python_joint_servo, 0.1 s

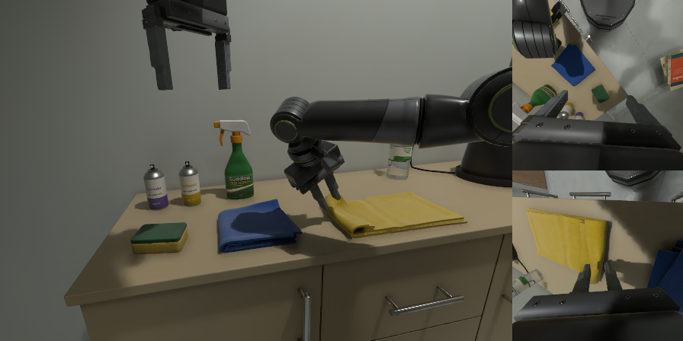R joints 19 -3 71 -28 -105 36, 463 -271 57, -22 -44 -87, 50 72 -49, 26. L joints 58 -19 61 -5 -116 26, 598 -42 309, 0 0 -100, 0 100 0, 110. Torso joints 884. Camera 299 244 286, 55 -79 -29, -83 -56 -4
right.servo_j([0.338, -0.057, 1.247, -0.486, -1.833, 0.629])
right.gripper.move(0.026)
left.servo_j([1.012, -0.340, 1.059, -0.090, -2.025, 0.457])
left.gripper.move(0.110)
torso.move(0.884)

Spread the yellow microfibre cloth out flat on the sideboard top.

right.servo_j([0.302, -0.053, 1.344, -0.476, -1.827, 0.449])
